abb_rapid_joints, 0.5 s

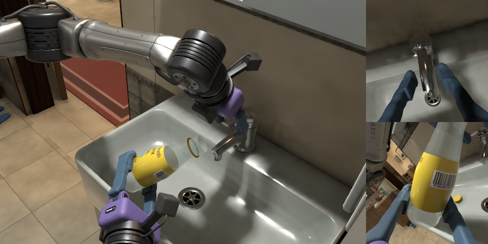R joints 50 -1 -62 71 -61 32 -20, 496 234 967, 3 100 -1, 57 -2 -82, 46. L joints 80 39 -73 77 -132 92 78, 666 359 976, 39 38 -84, 71 -71 0, 36. Torso joints 209. Camera 549 -157 1401, 4 77 -64, 100 -2 3
T_ROB_R: MoveAbsJ [49.9,-0.9,-61.9,70.5,-61.0,31.9,-19.6], vmax, fine, tool0;
T_ROB_R: g_MoveTo 45.6;
T_ROB_L: MoveAbsJ [80.4,38.5,-73.1,76.6,-132.4,92.3,78.0], vmax, fine, tool0;
T_ROB_L: g_MoveTo 35.5;
Set_torso [209.3];

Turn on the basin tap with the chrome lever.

T_ROB_R: g_MoveTo 35.8;
T_ROB_L: MoveAbsJ [80.3,38.5,-73.2,76.2,-132.5,91.9,77.8], vmax, fine, tool0;
T_ROB_L: g_MoveTo 0.0;
